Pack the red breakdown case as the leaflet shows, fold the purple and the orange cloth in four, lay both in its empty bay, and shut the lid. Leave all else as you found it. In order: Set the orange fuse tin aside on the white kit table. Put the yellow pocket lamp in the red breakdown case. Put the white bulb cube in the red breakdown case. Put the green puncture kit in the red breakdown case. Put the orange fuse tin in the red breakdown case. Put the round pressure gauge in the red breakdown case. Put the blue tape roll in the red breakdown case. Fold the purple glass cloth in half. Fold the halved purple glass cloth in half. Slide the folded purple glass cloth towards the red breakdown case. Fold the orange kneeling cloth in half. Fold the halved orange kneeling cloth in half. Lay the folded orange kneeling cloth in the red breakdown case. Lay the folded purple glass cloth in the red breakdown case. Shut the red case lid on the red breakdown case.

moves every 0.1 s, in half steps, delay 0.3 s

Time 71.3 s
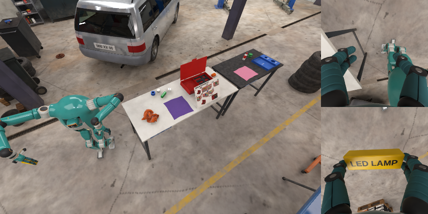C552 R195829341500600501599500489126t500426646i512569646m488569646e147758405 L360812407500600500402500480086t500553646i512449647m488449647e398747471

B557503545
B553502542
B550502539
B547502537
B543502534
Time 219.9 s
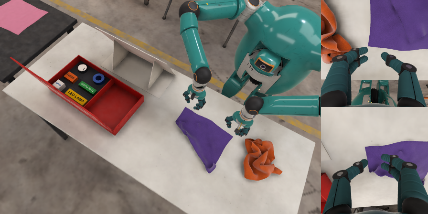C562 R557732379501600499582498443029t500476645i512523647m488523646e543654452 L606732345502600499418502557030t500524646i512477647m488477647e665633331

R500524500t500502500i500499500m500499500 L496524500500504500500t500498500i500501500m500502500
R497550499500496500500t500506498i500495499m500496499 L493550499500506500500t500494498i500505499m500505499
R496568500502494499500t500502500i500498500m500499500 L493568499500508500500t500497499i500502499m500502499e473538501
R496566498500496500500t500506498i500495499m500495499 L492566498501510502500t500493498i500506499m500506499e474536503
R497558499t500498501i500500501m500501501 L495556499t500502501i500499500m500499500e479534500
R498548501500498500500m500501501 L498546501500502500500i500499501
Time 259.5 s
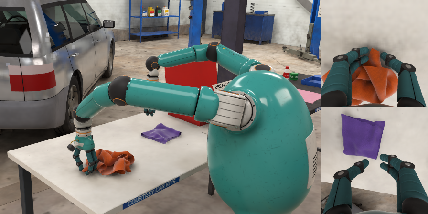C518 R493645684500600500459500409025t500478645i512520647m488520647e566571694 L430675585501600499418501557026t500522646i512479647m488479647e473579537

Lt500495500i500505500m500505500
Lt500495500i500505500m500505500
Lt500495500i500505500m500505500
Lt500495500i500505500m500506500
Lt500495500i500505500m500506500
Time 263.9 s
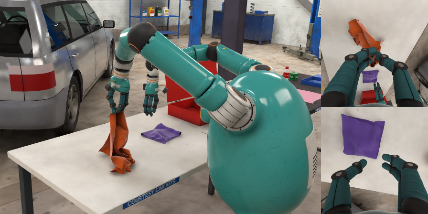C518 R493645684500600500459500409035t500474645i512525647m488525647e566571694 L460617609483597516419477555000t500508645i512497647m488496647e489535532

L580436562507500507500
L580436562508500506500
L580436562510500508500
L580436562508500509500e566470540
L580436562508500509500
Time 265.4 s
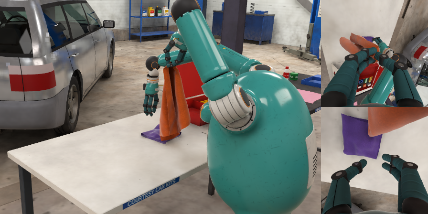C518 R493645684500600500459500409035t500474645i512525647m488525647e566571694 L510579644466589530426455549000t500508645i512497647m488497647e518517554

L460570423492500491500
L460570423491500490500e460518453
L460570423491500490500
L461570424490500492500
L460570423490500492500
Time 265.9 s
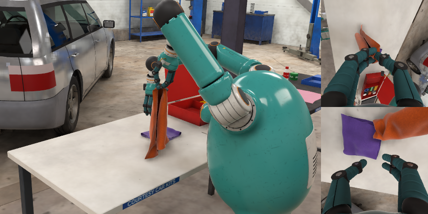C518 R493645684500600500459500409035t500474645i512525647m488525647e566571694 L500598623474593524422465552000t500508645i512497647m488496647e505521539

L460570423490500492500
L460570423492500491500
L460566423492500491500e471532453
R500500497500498500500 L460564423490498492500
R501498475500488500500 L464560427492500494500
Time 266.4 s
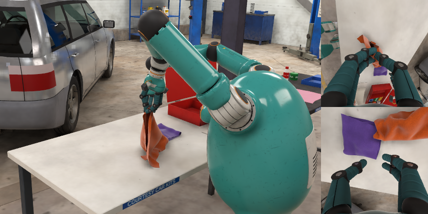C518 R493645684500600500459500409035t500474645i512525647m488525647e566571695 L490617602482597517420476555000t500508645i512497647m488497647e494528526

R501498448500474500500 L467558430495500494500
R499490421500460500500 L465552432496500496500
R500486401500450500500 L465550432496500496500e480546442
R501488391500444500500 L466552429493500495500e480552442
R502490388500444500500 L464552430494500497500e485554438
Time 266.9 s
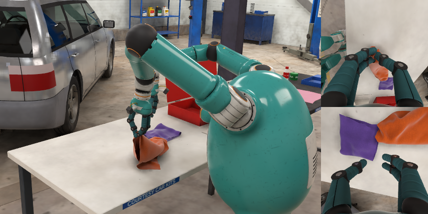C518 R493644678500600500468500405035t500473645i512525647m488525647e565570694 L481635581489599510418485556000t500507645i512497647m488496647e487537512

R503490390499444499500 L464552430494500497500e490552444
R500486390499444499500 L464550430496498496500
R500488390499444499500e454490458 L466550429495498494500e500544449
R501490391500446500500e453490454 L466552429495500494500
R503488393500446500500e453492451 L464550430496500496500
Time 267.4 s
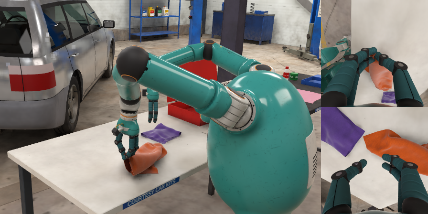C518 R494641649500600500518501402035t500473645i512525647m488525647e557568688 L472649562493600506418491557000t500507645i512497647m488496647e483551496

R503488398499448499500e455496449 L467548433494500497500e505532466
R501492421499460499500 L473542443e505534466
R500494446499472501500 L478530458497500497500
R500498473499486501500 L487518477
R499498490500494500500 L495508491
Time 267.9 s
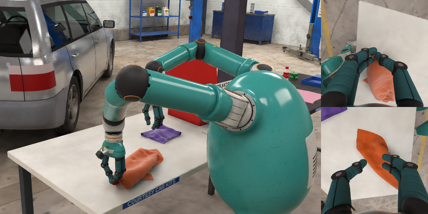C518 R495638620500600500564500423035t500473645i512525647m488525647e545566675 L463663542499600501417498556000t500507645i512498647m488496647e484561485

hold
hold
hold
hold
R499506484500514500500t500501500i500499500m500498500
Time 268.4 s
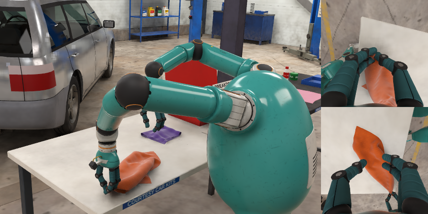C518 R495637612500600500574500433035t500473645i512525647m488525647e541566670 L460667536500600500417500556000t500507645i512498647m488496647e485564482

R500512467500530500500
R501516450500544500500
R500518443499554499500t500501500i500499500
R500520441497556500500e475500458
R500520441499556501500e475496455
R502520439500558500500m500501500e477500453
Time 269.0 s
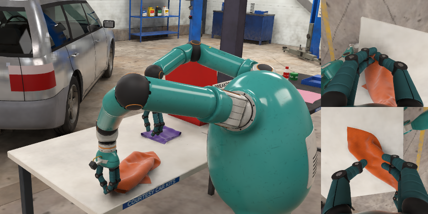C518 R496640605500600500555500416033t500474645i512525647m488524647e538566666 L460667536500600500417500556000t500507645i512498647m488496647e485564482

R502520439500558500500e478504452
R500520438499558501500e480502451
R502522439499558501500e483504451
R500520441499558501500e484506450
R500516443499554501500e487504450
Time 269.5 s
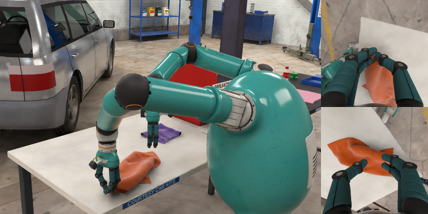C518 R496645588500600499504499400032t500475645i512524647m488524647e532567653 L460667536500600500417500556000t500507645i512498647m488496647e485564481

R502516455497542500500e489506461
R500512467499530501500
R500506482499518501500
hold
R500500500500502500500
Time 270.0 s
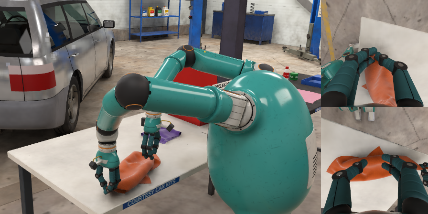C518 R497650574499600498459498409032t500475645i512524647m488524647e528568640 L460667536500600500417500556000t500507645i512498647m488496647e485564482

R500500500
hold
hold
R502524496500502500500t500504500i500496500m500496500
R503548492500504500500t500506499i500495499m500494499
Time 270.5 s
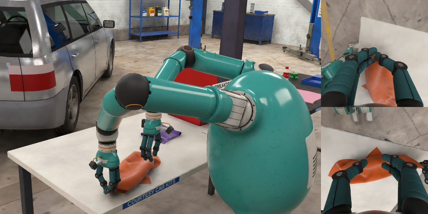C518 R497651572499600498454498411032t500475645i512524647m488524647e528568638 L460667536500600500417500556000t500507645i512498647m488496647e485564482

R506564489500506500500t500503500i500496500m500496500
R505568488500506500500t500506498i500494498m500494498
R503562492500504500500t500500501i500499500m500499500e494532484
R500550497i500501500m500501500e495524488
R494540503i500502501
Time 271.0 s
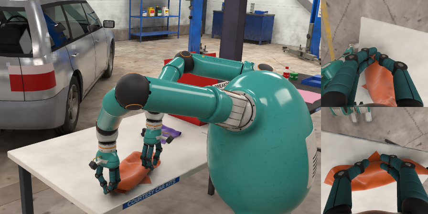C518 R498661570499600498451498413023t500479645i512520646m488520647e526574636 L460667536500600500417500556000t500507645i512498647m488496647e485564482

R490532507t500499500
R484518509
R482510510
R487510509
R493514507
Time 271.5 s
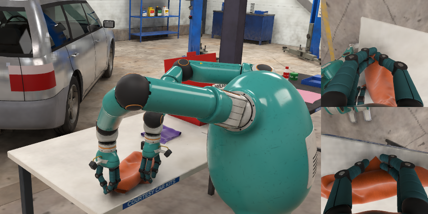C518 R496673570499600498450498414023t500479646i512520647m488520647e525581633 L460667536500600500417500556000t500507645i512498647m488496647e485564481

R497512503
hold
R500504500 L500500500
hold
hold
Rt500504500i500495500m500496500
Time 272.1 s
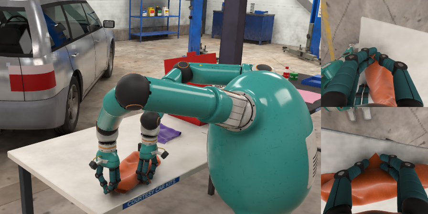C518 R494675572499600498450498414023t500479645i512520647m488520646e525584633 L460667536500600500417500556000t500507645i512498647m488496647e485564482

R500506500
Rt500504500i500495500
Rt500504500i500495500m500496500
Rt500504501i500495500m500496501
R500506500t500504500i500495500
Rt500505500i500495500m500496500
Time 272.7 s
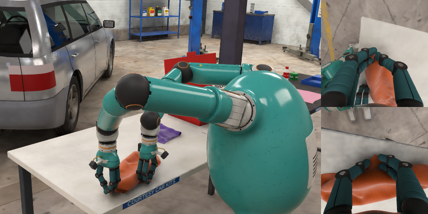C518 R494675572499600499450498414017t500482645i512515647m488516646e525584633 L460667536500600500417500556000t500507645i512498647m488496647e485564482

Rt500506500i500495500m500495500
Ri500495500m500495500
Rt500505500i500494500
Rt500505500i500494500m500496500
Rt500505500i500494500m500496501
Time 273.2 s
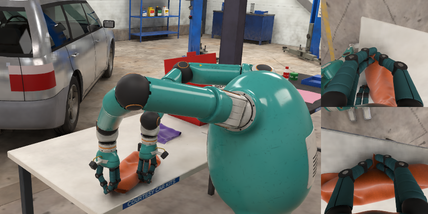C518 R494675572499600498450498414004t500488645i512508647m488510646e525584633 L460667536500600500417500556000t500507645i512498647m488496647e484564482

Rt500506499m500495500
Rt500502499m500494500
Ri500496498m500493499
Rt500514493i500488494m500490495
Rt500525487i500481490m500484491
Rt500533480i500474485m500478486
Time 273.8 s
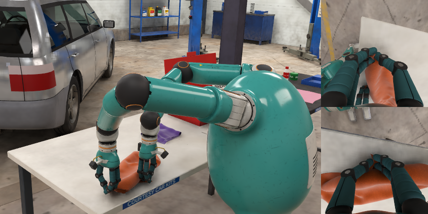C518 R494674572499600498450498414000t500488647i512504648m488505648e525584633 L460667536500600500417500556000t500507645i512498647m488496647e485564482

Rm500478487
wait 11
R505492506500504500500 L499494499500516500500
R509474510500508500500 L496486498500534500500
R513450515499512501500e507456523 L496476498500550500500
R516436518500514500500e511444528 L497474497499560499500
R519430521500514500500 L497474497499562499500
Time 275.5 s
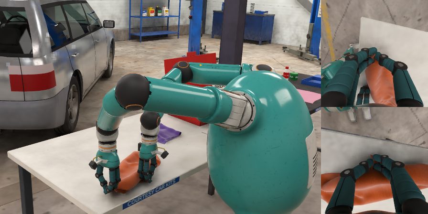C518 R494674572499600498449498414000t500489646i512504648m488504646e525584634 L460667536500600500420500560000t500507645i512498647m488496647e485564481

R519432521500514500500 L496476496499562499500
R517428522500514500500 L494472497500562500500
R517428522500514497500 L494472497500564500500
R519430521500512497500e521450527 L496474496497564500500e507490496
R517432522500508500500 L496474496497562500500e507486496
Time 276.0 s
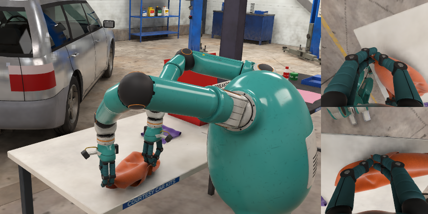C518 R498658577498600498439497421000t500489646i512504648m488504646e528570642 L459660535500600499461501592000t500507645i512498647m488496647e487563479

R517430525500504500500 L496474496500562500500
R517430525 L497474497500562500500
R516430523 L497468500499564501500
R517432525 L499462501497562500500
R518430526e530462524 L504452507499554499500
